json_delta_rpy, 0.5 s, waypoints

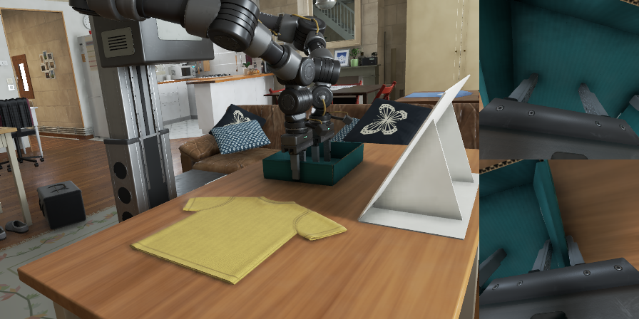R 486 6 24, 0 0 -100, -9 -100 0, 28. L 499 177 15, 1 0 -100, -9 -100 0, 80. Base. Camera 862 -961 338, -49 84 -24, 87 49 -8

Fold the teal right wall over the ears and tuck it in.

{"right": {"position": {"x": 1.1, "y": -1.4, "z": -3.2}, "rotation": {"roll": -0.3, "pitch": -0.2, "yaw": -0.5}, "grip": 0.17}, "left": {"position": {"x": -0.4, "y": 1.1, "z": -13.0}, "rotation": {"roll": 0.1, "pitch": 0.3, "yaw": 0.0}}}
